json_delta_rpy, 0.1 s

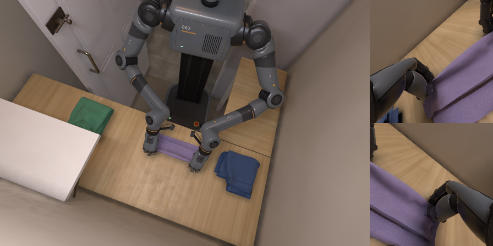R 544 -116 815, -2 5 -100, 99 -12 -2, 0, tips 18 44 120, 25 59 124, 6 60 123, -14 57 121. L 573 103 815, -4 -2 -100, -97 22 3, 0, tips 18 -44 120, 25 -59 123, 6 -60 123, -14 -58 121. Base. Camera 749 6 1887, -34 1 -94, -21 98 8

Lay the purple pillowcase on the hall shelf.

{"right": {"position": {"x": -0.8, "y": 0.1, "z": 0.1}, "thumb": {"thumb_x": -0.1, "thumb_y": 2.1, "thumb_z": -0.6}}, "left": {"position": {"x": -0.6, "y": 0.1, "z": 0.2}}}
